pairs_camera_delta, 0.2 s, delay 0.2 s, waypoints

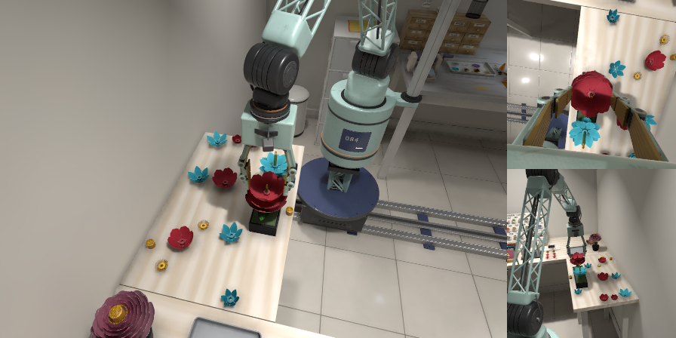R 38 41 824, 1 72 70, -98 -15 16, 97. Base. Camera 788, 0 -71 -70

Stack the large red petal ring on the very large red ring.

position x=+0 y=+6 z=+7 rotation rx=+0.3 ry=+0.0 rz=-0.1 grip=-5 | base forward=+0 left=+0 turn_left=+0.0
